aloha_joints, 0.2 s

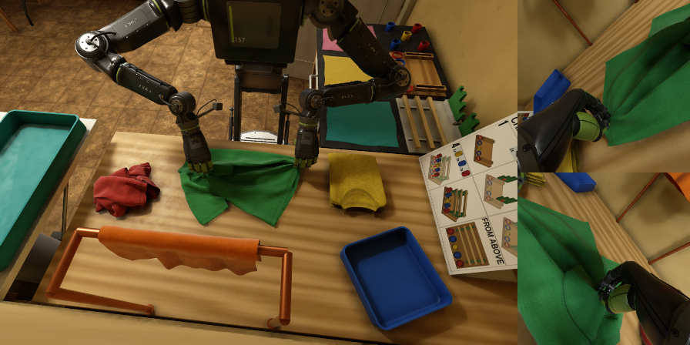R joints 78 50 -102 119 39 -53 61, 445 -130 62, 0 0 -100, 90 44 0, 0, tips 16 47 121, 22 60 125, 4 57 124, -12 55 122, -28 57 109. L joints 37 54 -64 132 21 -81 71, 390 184 46, -1 1 -100, -100 0 1, 0, tips 17 -45 122, 22 -59 126, 4 -57 124, -12 -53 122, -27 -55 109. Torso joints 430. Base. Camera 907 92 812, -51 -5 -86, -10 100 0
[0.646, 0.949, -1.125, 2.302, 0.369, -1.420, 1.234, 0.00, 0.017, -0.045, 0.122, 0.022, -0.059, 0.126, 0.004, -0.057, 0.124, -0.012, -0.053, 0.122, -0.027, -0.055, 0.109, 1.355, 0.881, -1.783, 2.083, 0.679, -0.918, 1.066, 0.00, 0.016, 0.047, 0.121, 0.022, 0.060, 0.125, 0.004, 0.057, 0.124, -0.012, 0.055, 0.122, -0.028, 0.057, 0.109, 0.430, 0.000, 0.000, 0.000]

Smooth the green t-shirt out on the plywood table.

[0.666, 0.963, -1.105, 2.330, 0.408, -1.445, 1.226, 0.00, 0.019, -0.066, 0.111, 0.020, -0.042, 0.119, 0.004, -0.051, 0.121, -0.012, -0.053, 0.122, -0.027, -0.054, 0.109, 1.393, 0.896, -1.762, 2.152, 0.707, -1.005, 1.119, 0.00, 0.019, 0.066, 0.111, 0.020, 0.043, 0.119, 0.004, 0.053, 0.122, -0.012, 0.055, 0.122, -0.028, 0.056, 0.109, 0.430, 0.000, 0.000, 0.000]
